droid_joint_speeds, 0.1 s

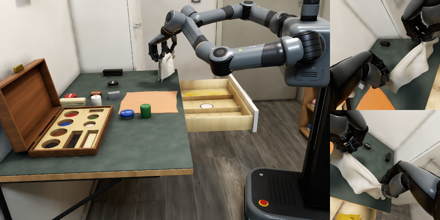R joints 88 70 -81 99 74 -59 51, 688 -203 944, 0 0 -100, 100 8 0, 0, tips 16 43 121, 24 57 124, 6 56 124, -13 52 121. L joints 75 21 -46 74 45 -82 41, 703 -43 944, 0 0 -100, -96 27 0, 0, tips 17 -41 121, 24 -56 124, 6 -55 124, -13 -50 121. Torso joints 505. Base. Camera 309 1309 1296, 24 -88 -41, -97 -25 -4

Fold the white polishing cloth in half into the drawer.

[0.00, 0.24, 0.00, 0.57, -0.31, -0.32, 0.80, 1.00, 0.000, 0.000, 0.000, 0.000, 0.000, 0.000, 0.000, 0.000, 0.000, 0.000, 0.000, 0.000, -0.13, 0.14, 0.10, 0.28, 0.16, 0.02, -0.34, 1.00, 0.000, 0.000, 0.000, 0.000, 0.000, 0.000, 0.000, 0.000, 0.000, 0.000, 0.000, 0.000, 0.000, 0.000, 0.000, 0.00]
